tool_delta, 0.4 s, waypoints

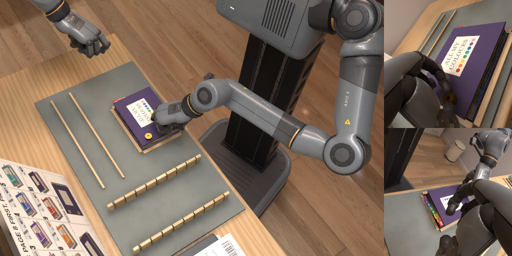R -230 916 863, 0 100 0, 93 0 -36, 18, tips 17 22 108, 26 70 109, 6 44 75, -13 40 66. L -2 1044 699, -2 100 0, 100 2 -4, 6, tips 18 -29 108, 25 -58 109, 6 -45 64, -14 -43 57. Camera 1091, 5 83 56, 100 -6 0

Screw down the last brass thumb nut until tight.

R500500500500500500499t500500500i500500500m500500500r500500500 L502499502500501533494t500496498i499508496m500500500r500500500
